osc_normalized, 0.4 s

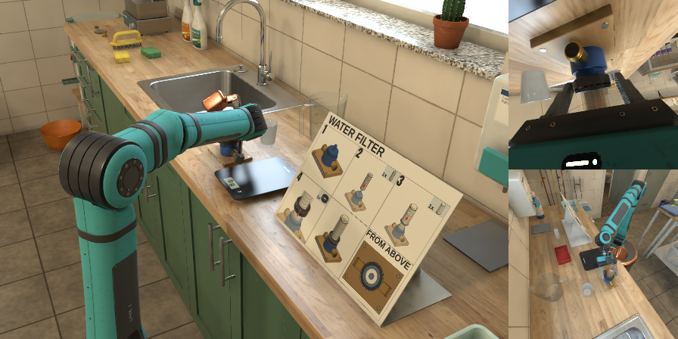R 608 472 64, 18 80 -58, -98 22 0, 76. Base. Camera -93 -766 771, 47 73 -50, 84 -54 0

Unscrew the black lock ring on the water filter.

[0.006, -0.002, -0.003, -0.006, 0.007, -0.437, -0.38, 0.000, 0.000, 0.000]
